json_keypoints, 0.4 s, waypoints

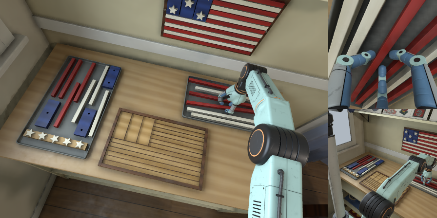R 689 -78 862, 1 0 -100, 100 3 1, 32, tips 0 -24 147, 21 12 146, -21 12 146. Base. Camera 194 257 1647, 47 -3 -88, 13 -99 10
{"arm": {"points": [688.8, -78.1, 982.0, 663.4, -79.0, 861.9, 715.5, -77.6, 862.2], "thumb": [0.0, -24.3, 146.6], "index": [20.7, 11.9, 146.5], "middle": [-20.7, 11.9, 146.5]}, "base": [0.0, 0.0, 0.000]}

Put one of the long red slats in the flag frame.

{"arm": {"points": [688.7, -78.0, 982.2, 668.1, -78.8, 862.1, 711.0, -77.6, 862.4], "thumb": [0.0, -19.3, 146.6], "index": [16.9, 10.0, 146.5], "middle": [-16.8, 10.1, 146.5]}, "base": [0.2, -0.1, 0.000]}
